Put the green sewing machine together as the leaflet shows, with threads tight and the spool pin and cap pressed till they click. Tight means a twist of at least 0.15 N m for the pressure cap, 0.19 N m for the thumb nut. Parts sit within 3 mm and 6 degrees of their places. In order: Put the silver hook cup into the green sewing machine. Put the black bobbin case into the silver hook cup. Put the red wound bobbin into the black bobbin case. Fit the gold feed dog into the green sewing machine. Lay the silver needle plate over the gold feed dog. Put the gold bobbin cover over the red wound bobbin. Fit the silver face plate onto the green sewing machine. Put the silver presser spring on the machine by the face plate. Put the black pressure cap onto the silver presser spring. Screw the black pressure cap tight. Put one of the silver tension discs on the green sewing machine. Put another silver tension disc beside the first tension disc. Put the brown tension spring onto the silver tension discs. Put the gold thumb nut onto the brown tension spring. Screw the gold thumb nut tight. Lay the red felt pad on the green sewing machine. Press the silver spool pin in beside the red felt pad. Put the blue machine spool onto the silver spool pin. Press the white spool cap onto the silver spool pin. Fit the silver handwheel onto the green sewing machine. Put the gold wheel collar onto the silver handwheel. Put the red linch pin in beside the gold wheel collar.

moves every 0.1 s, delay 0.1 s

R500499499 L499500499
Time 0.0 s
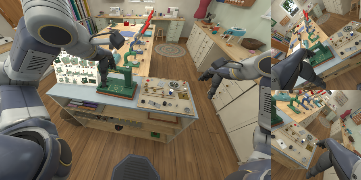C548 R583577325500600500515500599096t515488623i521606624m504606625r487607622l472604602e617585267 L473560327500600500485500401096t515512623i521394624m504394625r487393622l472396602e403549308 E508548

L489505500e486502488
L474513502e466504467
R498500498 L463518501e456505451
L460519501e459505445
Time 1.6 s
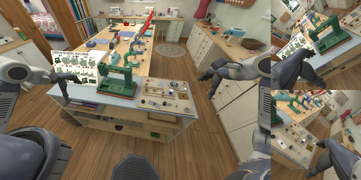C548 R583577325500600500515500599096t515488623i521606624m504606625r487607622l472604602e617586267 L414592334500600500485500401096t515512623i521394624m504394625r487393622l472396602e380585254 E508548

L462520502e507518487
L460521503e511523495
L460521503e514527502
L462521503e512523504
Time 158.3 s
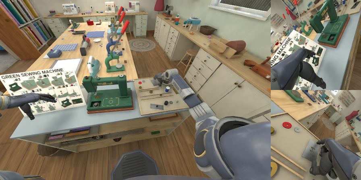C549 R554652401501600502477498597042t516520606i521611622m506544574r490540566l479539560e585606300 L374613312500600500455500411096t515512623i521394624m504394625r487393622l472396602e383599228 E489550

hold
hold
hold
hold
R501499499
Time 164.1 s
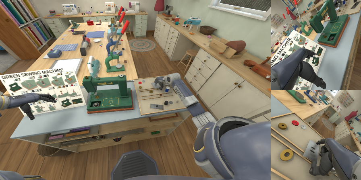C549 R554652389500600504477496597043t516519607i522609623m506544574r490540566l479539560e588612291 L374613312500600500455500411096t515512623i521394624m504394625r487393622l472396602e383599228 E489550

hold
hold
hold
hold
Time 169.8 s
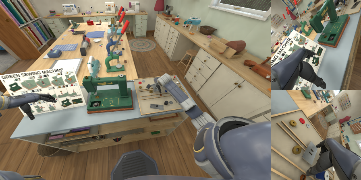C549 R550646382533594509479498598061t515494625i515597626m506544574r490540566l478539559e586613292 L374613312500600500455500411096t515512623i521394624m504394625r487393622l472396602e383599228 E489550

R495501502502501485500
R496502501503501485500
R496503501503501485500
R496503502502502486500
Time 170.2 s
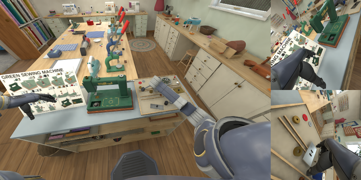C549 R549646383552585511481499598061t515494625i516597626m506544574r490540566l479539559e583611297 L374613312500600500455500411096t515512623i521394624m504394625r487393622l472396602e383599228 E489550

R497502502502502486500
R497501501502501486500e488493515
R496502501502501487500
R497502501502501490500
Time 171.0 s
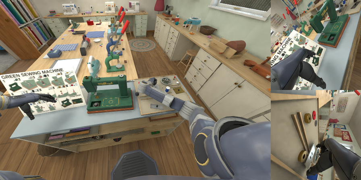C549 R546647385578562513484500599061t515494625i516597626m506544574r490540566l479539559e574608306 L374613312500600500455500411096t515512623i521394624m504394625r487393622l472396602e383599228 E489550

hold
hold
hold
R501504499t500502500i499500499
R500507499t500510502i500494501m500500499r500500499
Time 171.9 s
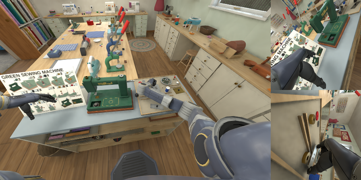C549 R546650385578561513484500599055t514498625i515593627m506543574r490540566l479539559e573609305 L374613312500600500455500411096t515512623i521394624m504394625r487393622l472396602e383599228 E489550

R501502499t503538498i502467498m500500497r500500497
Rt501527497i503479497m500500497r500500497l501501497
Rt500533489i505472488m500500497r500500497
Rt498523493i504481493m500500497r500500497l500500498
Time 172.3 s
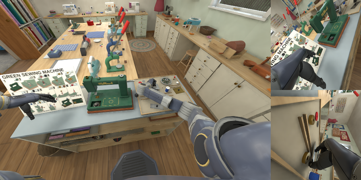C549 R546649386578561514484498599025t518518627i513573628m506544570r490540562l479539556e573609306 L374613313500600500455500411096t515512623i521394624m504394625r487393622l472396602e383599229 E489550

Rt497523494i503481494m500500497r500500497l500500498
Rt494516497i502485497m500500497l500500498
Rt494512498i502487498m500500497r500501498l500501498
Rt494510498i502489498m500501498
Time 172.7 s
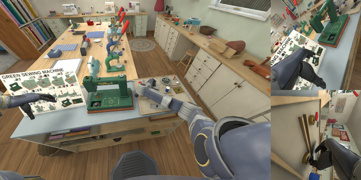C549 R546650386578561514484498599015t521527625i514569626m506544566r490540558l479540553e573609306 L374613313500600500455500411096t515512623i521394624m504394625r487393622l472396602e383599229 E489550

Rt495507499i501492499r500501500
R503502500t498502500i500497500m500500501r500500501
R503501499t500499500i500501500r500499501l500499501
R503501499t500499500i500503500
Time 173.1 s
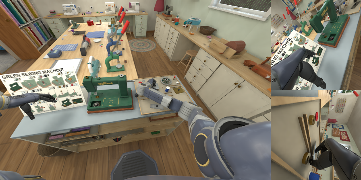C549 R546649386578561514484498599017t521525625i514569626m506544565r490541558l479541552e573609306 L374613313500600500455500411096t515512623i521394624m504394625r487393622l472396602e383599229 E489550

Rt500497499i500504499
Rt500496500i500504500
Rt497493499i501505499m500499504r500500502l500500503
Rt495493499m500500506
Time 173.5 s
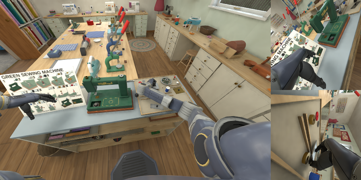C549 R546650385578561513484499599021t521523625i514573626m506544565r490540559l479540553e573609305 L374613312500600500455500411096t515512623i521394624m504394625r487393622l472396602e383599228 E489550

Rt495496499m500500506r500501505l500499503
Rt497499500i501502500m500500505r500500505l500500504
Rt498501500r500500505
Rm500500502
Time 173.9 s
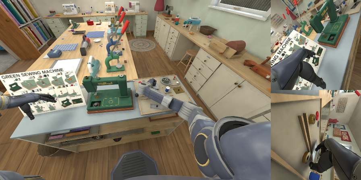C549 R546650385578561513484500599028t516517624i515577625m506543573r490540564l479539558e573609305 L374613312500600500455500411096t515512623i521394624m504394625r487393622l472396602e383599228 E489550

Rl500500501
R500501499t500501500i501500500
R501501495i501500501
R502500491
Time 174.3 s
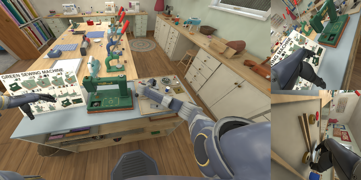C549 R546650384578561513484500599028t515518624i515578625m506543574r490540566l479539559e573609305 L374613312500600500455500411096t515512623i521394624m504394625r487393622l472396602e383599228 E489550

R503500488i501498501
R504500486
R504500487i501494500
R503499489i501492499
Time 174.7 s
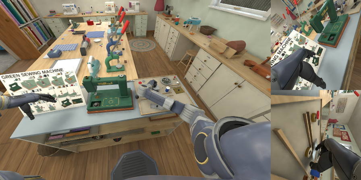C549 R547649380578561513484499599030t515518624i515583626m506543574r490540566l479539559e575611302 L374613312500600500455500411096t515512623i521394624m504394625r487393622l472396602e383599228 E489550

R503497492i501488499
R503495494i501484498e503497502
Ri501484498
R502497498i501488498
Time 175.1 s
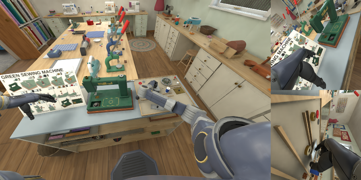C549 R547648378578561513484500599024t515518624i516572624m506543574r490540566l479539559e577611301 L374612312500600500455500411096t515512623i521394624m504394625r487393622l472396602e383599228 E489550

Ri499501500
Ri499505501
Ri499506501
hold
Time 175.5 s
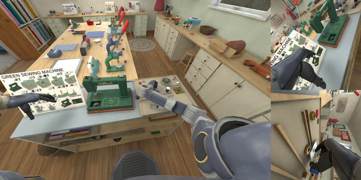C549 R547648378578561512484500599025t515519624i515573625m506543574r490540566l479539559e577611302 L374612312500600500455500411096t515512623i521394624m504394625r487393622l472396602e383599228 E489550

R500498502t500492500i500510500
R498495508t500483500i500517500
R497494512t500479500i500521500
R498497514
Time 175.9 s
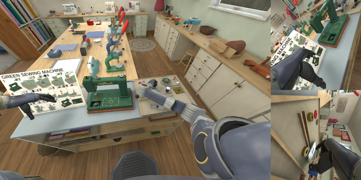C549 R547646381578561513484500599042t515508625i515587625m506543574r490540566l479539559e576610303 L374612312500600500455500411096t515512623i521394624m504394625r487393622l472396602e383599228 E489550

R499499510i500507500
R500499504
hold
hold
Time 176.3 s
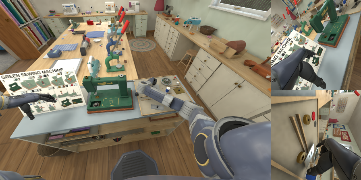C549 R546646384578561512484500599059t515496624i515598625m506543574r490540566l479539559e574608306 L374612312500600500455500411096t515512623i521394624m504394625r487393622l472396602e383599228 E489550

R501500499
hold
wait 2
R501500500500502501500
R500501500500505503500
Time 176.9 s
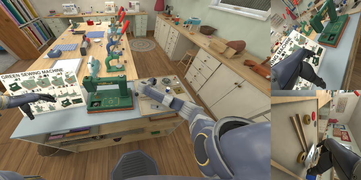C549 R546646384578561512485500599059t515496624i515597625m506543574r490540566l479539559e573608306 L374612312500600500455500411096t515512623i521394624m504394625r487393622l472396602e383599228 E489550

R500502501500507504500
R501503501499508504500
R502503501499507503500
R502504501500505502500
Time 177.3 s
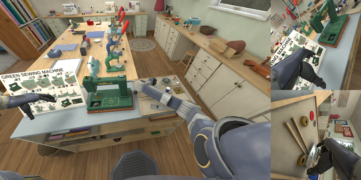C549 R546647385576565505494500600059t515496624i515597625m506543574r490540566l479539559e570608307 L374612312500600500455500411096t515512623i521394624m504394625r487393622l472396602e383599228 E489550

R502505500
R501505499500501501500
R501504499
R501502499
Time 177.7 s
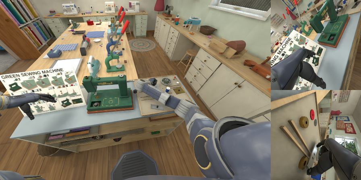C549 R546650385574567501499500600059t515496624i515597625m506543574r490540566l479539559e568608308 L374612312500600500455500411096t515512623i521394624m504394625r487393622l472396602e383599228 E489550

R501501499
hold
hold
hold
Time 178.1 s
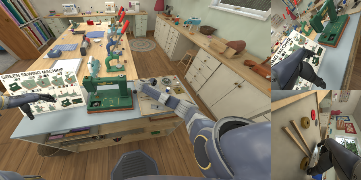C549 R546650385574567501499500600059t515496624i515597625m506543574r490540566l479539559e568608308 L374612312500600500455500411096t515512623i521394624m504394625r487393622l472396602e383599228 E489550

hold
R500500499501500500500
R500501499
hold
R501500499
hold
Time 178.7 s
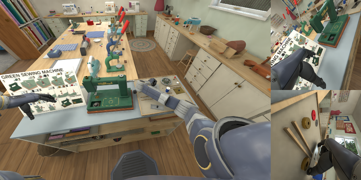C549 R546651385574567501499500600059t515496624i515597625m506543574r490540566l479539559e568609308 L374612312500600500455500411096t515512623i521394624m504394625r487393622l472396602e383599228 E489550

hold
Rt500505500i500494500
hold
Rt500505500i500495500
Ri500496501
Rt500512501i500488501m500500498r500500498l500500499
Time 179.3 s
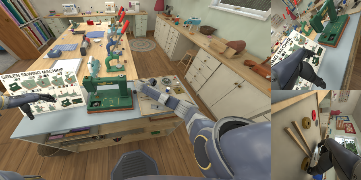C549 R546651385574567501499500600054t515499624i515594625m506543574r490540566l479539559e568609308 L374612312500600500455500411096t515512623i521394624m504394625r487393622l472396602e383599228 E489550

Rt501520501i501480501m500500497r500500497l500500497
Rt501522500i501478500m500500497l501500497
Rt501523500i501478500m500500497r500500497
Rm500500497r500500497l501501498
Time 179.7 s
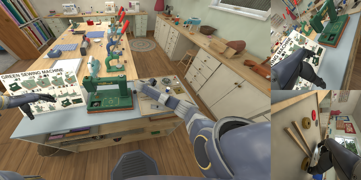C549 R546651385574567501499500600052t515501624i515592626m506543571r490540563l479539557e568609308 L374612312500600500455500411096t515512623i521394624m504394625r487393622l472396602e383599228 E489550

Rm500500497l500500498
Rm500500497r500500497l500500498
R501499499m500500497r500500497l500500498
R501497499
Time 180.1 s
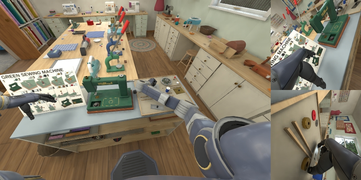C549 R546651385574567501499500600052t515501624i515592626m506544568r491540560l479540555e568609308 L374612312500600500455500411096t515512623i521394624m504394625r487393622l472396602e383599228 E489550

R502494498m500500497r499501498l500501498
R502491498
R501491499
R500495499m500501499r500501499l500501499
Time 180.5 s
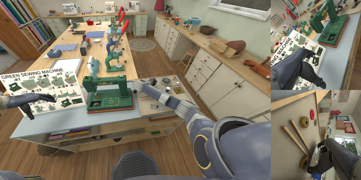C549 R546648384574567501499500600052t515501624i515592626m506544564r490541558l479541552e569608308 L374612312500600500455500411096t515512623i521394624m504394625r487393622l472396602e383599228 E489550

hold
hold
Rr500501499
R501499499
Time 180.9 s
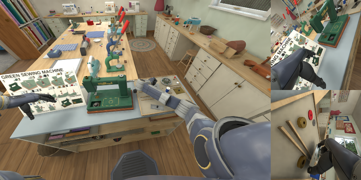C549 R546648384574567501499500600052t515501624i515592626m506545563r490542556l478541551e569608308 L374612312500600500455500411096t515512623i521394624m504394625r487393622l472396602e383599228 E489550

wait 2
R502497497500498500500
R502495494500495500500
R503492490500492499500e516501492
R503490488500490499500e520501489
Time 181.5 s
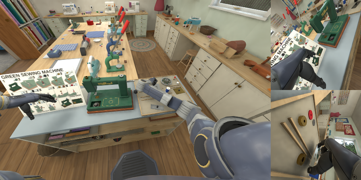C549 R546646382575566506492500600052t515501624i515592626m506545563r490542556l478541551e573609305 L374613312500600500455500411096t515512623i521394624m504394625r487393622l472396602e383599228 E489550

R504488486500487499500e523502485
R503486484500484499500
R499486483500483499500
R495487482500483499500
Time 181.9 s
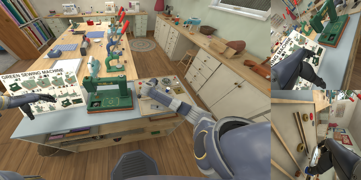C549 R547642378573565521472500596052t515501624i515592626m506545563r490542556l478541551e581610300 L374613312500600500455500411096t515512623i521394624m504394625r487393622l472396602e383599228 E489550

R492489481501483499500
R490490480501483499500
R489490480501483499500e519495487
R489489480501483499500
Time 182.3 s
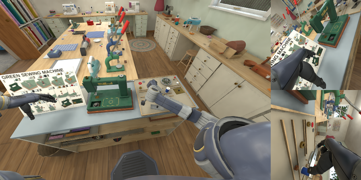C549 R541636369564563543445499584052t515501624i515592626m506545563r490542556l478541551e592610290 L374613312500600500455500411096t515512623i521394624m504394625r487393622l472396602e383599228 E489550

R489489480500483499500
R488489480500483499500
R488489481501483499500
R489490482501483499500
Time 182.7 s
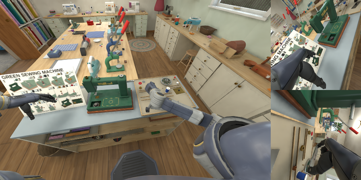C549 R535631362552562559425499566052t515501624i515592626m506545563r490542556l478541551e600606285 L374613312500600500455500411096t515512623i521394624m504394625r487393622l472396602e383599228 E489550

R489490481501483499500t499522500i502478500r500501499
R488490481501483499500
R482492481501483499500
R476495481501485499500
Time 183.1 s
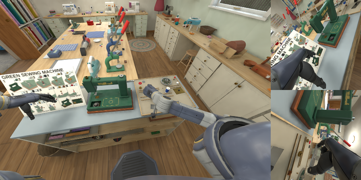C549 R530628355538560571412500547052t514501624i516592626m506545563r490543556l478541551e606601282 L374613312500600500455500411096t515512623i521394624m504394625r487393622l472396602e383599229 E489550

R466497481502487500500
R457499481503488500500
R452501482503489500500t501522500e475513524
R450502483503489499500e471513525
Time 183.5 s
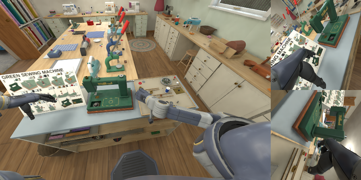C549 R513627348523557579404499529052t514501624i516592626m506545563r490543556l478541551e603601286 L374613313500600500455500411096t515512623i521394624m504394625r487393622l472396602e383599229 E489550

R449501483503488499500e467515523
R450500482503489500500e465514521
R451500482503489500500
R452500484503489500500t502522500
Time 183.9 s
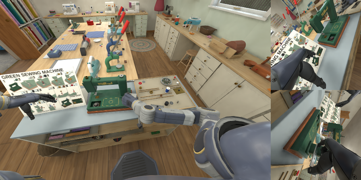C549 R487628340509553584401500510052t514501624i516592626m506545563r490543556l478541551e585609298 L374613312500600500455500411096t515512623i521394624m504394625r487393622l472396602e383599228 E489550

R452500485504489500500
R451501487504490500500
R451504492503493501500e458505514
R451508496503496501500e456504511
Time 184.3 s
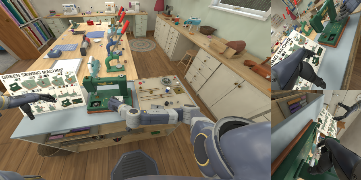C549 R467628335498549587400501497052t515501625i516592626m506545563r490543556l478541551e572611303 L374613312500600500455500411096t515512623i521394624m504394625r487393622l472396602e383599228 E489550

R450510497504497501500e454502508
R449510498504497501500
R449509500504496501500
R452508504503496501500
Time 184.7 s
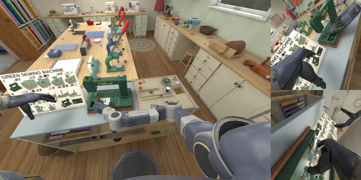C549 R441633335493544589400501492052t515501625i516592626m506545563r490543556l478541551e547612307 L374613312500600500455500411096t515512623i521394624m504394625r487393622l472396602e384599228 E489550

R463508515503498501500
R477507525502499501500e480489506
R488505528502499501500e490489507
R494502525
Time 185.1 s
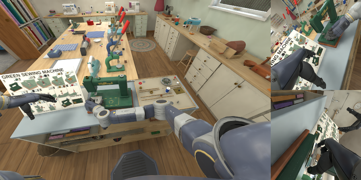C549 R430637342492542591400501491052t515501625i516592626m506545563r490543556l478541551e537609309 L374613312500600500455500411096t515512623i521394624m504394625r487393622l472396602e384599229 E489550

R498500518
R499500511
R500499505
hold
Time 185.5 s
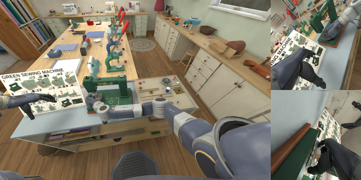C549 R428638349491541591400500490052t515501625i516592626m506545563r490543556l478541551e535607310 L374613312500600500455500411096t515512623i521394624m504394625r487393622l472396602e384599228 E489550

hold
hold
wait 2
R501500501502501501500
R501502502504501502500t502522500i500478500
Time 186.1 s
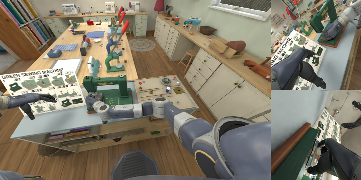C549 R428638349491541591400500490052t515501625i516592626m506545563r490543556l478541551e535607310 L374613312500600500455500411096t515512623i521394624m504394625r487393622l472396602e384599228 E489550

R502503502504501502500
R502502501503502501500
R502500500502501501500
hold
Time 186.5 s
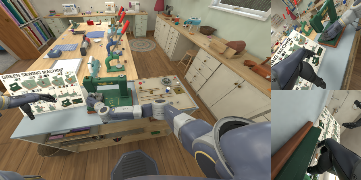C549 R428639350492536593400499492052t517501625i515592626m506545563r490543556l478541551e535608309 L374613312500600500455500411096t515512623i521394624m504394625r487393622l472396602e384599228 E489550

hold
Rt499523500
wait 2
R502499500
hold
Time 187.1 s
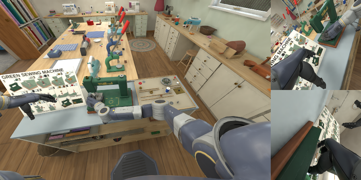C549 R428639351492535593400498492052t517501625i515592626m506545563r490543556l478541551e535609308 L374613312500600500455500411096t515512623i521394624m504394625r487393622l472396602e384599228 E489550

hold
Rt498522500
hold
hold
